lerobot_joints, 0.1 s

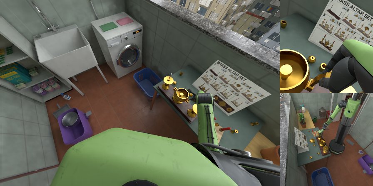R joints 1 24 104 -74 52, 489 -338 230, 8 8 -99, 72 -69 1, 2, tips 16 36 124, 16 60 125, 6 45 62, -10 43 55. Torso joints 850. Base. Camera 114 12 886, 47 9 -88, 18 -98 0
{"j1.pos": 1.0, "j2.pos": 23.8, "j3.pos": 103.6, "j4.pos": -74.2, "j5.pos": 52.0, "grip.pos": 2, "thumb_x.pos": 16.0, "thumb_y.pos": 35.7, "thumb_z.pos": 123.9, "index_x.pos": 15.9, "index_y.pos": 59.5, "index_z.pos": 125.4, "middle_x.pos": 6.4, "middle_y.pos": 45.0, "middle_z.pos": 62.3, "ring_x.pos": -9.8, "ring_y.pos": 42.9, "ring_z.pos": 55.5, "t1.pos": 849.6, "forward.pos": 0.0, "left.pos": 0.0, "turn_left.pos": 0.0}

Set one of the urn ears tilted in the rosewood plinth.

{"j1.pos": 0.8, "j2.pos": 23.5, "j3.pos": 103.0, "j4.pos": -73.5, "j5.pos": 51.8, "grip.pos": 0, "thumb_x.pos": 21.0, "thumb_y.pos": 74.7, "thumb_z.pos": 101.9, "index_x.pos": 24.5, "index_y.pos": 18.7, "index_z.pos": 100.1, "middle_x.pos": 6.4, "middle_y.pos": 45.0, "middle_z.pos": 62.2, "ring_x.pos": -9.8, "ring_y.pos": 42.1, "ring_z.pos": 56.0, "t1.pos": 849.6, "forward.pos": 0.0, "left.pos": 0.0, "turn_left.pos": 0.0}
